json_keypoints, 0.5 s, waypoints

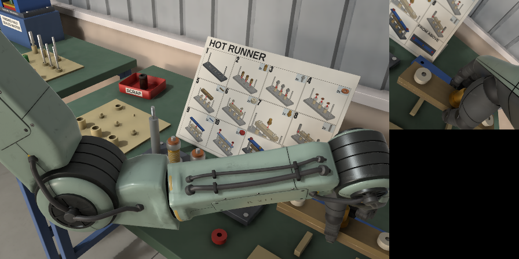R 682 -34 97, 0 0 -100, 78 63 0, 37, tips 19 26 148, 31 83 150, 9 83 150, -13 51 67. Base. Camera 341 -407 597, 16 81 -56, 98 -20 -1
{"arm": {"points": [681.8, -34.1, 217.3, 659.6, -52.0, 97.3, 704.0, -15.8, 97.4], "thumb": [19.3, 26.4, 148.5], "index": [31.4, 82.5, 150.2], "middle": [8.9, 83.1, 150.2], "ring": [-13.3, 51.4, 67.1]}, "base": [0.0, 0.0, 0.000]}

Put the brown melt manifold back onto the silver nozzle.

{"arm": {"points": [648.8, 8.8, 306.7, 631.7, -4.9, 186.8, 664.8, 21.7, 186.6], "thumb": [25.2, 73.4, 129.3], "index": [28.3, 57.3, 141.6], "middle": [7.2, 59.7, 140.1], "ring": [-13.3, 50.6, 67.8]}}
